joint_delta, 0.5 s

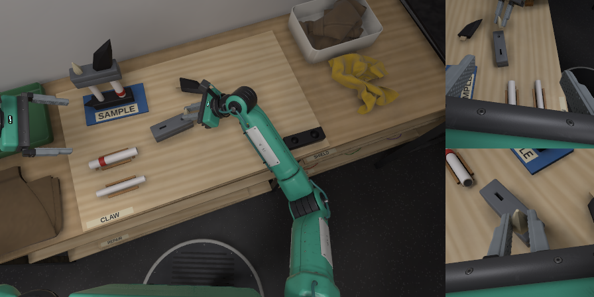R joints 44 15 -37 91 -108 75 -38, 639 38 120, 10 79 -60, 99 -13 0, 20. L joints 54 78 -31 118 124 -70 137, 488 292 346, 23 -76 -61, -97 -20 -12, 110. Torso joints 605. Base. Camera 213 -83 1002, 33 1 -94, 3 -100 0

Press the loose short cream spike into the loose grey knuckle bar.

R524474486449530514447480 B500500500
